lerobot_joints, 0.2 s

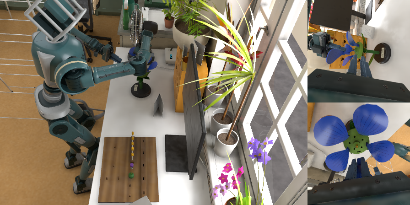R joints 95 13 -96 73 -72 77 127, 503 22 986, -10 24 -97, -93 -37 0, 13. L joints 26 69 -60 128 -147 3 -69, 402 109 945, 55 -80 -24, -14 20 -97, 11. Torso joints 405. Base. Camera -127 -1315 2111, 35 61 -71, 89 -44 6
{"right_j1.pos": 94.8, "right_j2.pos": 12.7, "right_j3.pos": -96.1, "right_j4.pos": 73.2, "right_j5.pos": -72.0, "right_j6.pos": 77.4, "right_j7.pos": 126.8, "right_grip.pos": 12, "left_j1.pos": 25.5, "left_j2.pos": 68.6, "left_j3.pos": -59.7, "left_j4.pos": 127.8, "left_j5.pos": -146.5, "left_j6.pos": 2.7, "left_j7.pos": -68.9, "left_grip.pos": 10, "t1.pos": 404.6, "forward.pos": 0.0, "left.pos": 0.0, "turn_left.pos": 0.0}

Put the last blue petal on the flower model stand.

{"right_j1.pos": 92.9, "right_j2.pos": 12.7, "right_j3.pos": -97.2, "right_j4.pos": 73.6, "right_j5.pos": -73.4, "right_j6.pos": 75.2, "right_j7.pos": 126.8, "right_grip.pos": 8, "left_j1.pos": 25.6, "left_j2.pos": 68.6, "left_j3.pos": -59.8, "left_j4.pos": 127.8, "left_j5.pos": -146.5, "left_j6.pos": 2.6, "left_j7.pos": -68.9, "left_grip.pos": 10, "t1.pos": 404.6, "forward.pos": 0.1, "left.pos": 0.0, "turn_left.pos": 0.0}
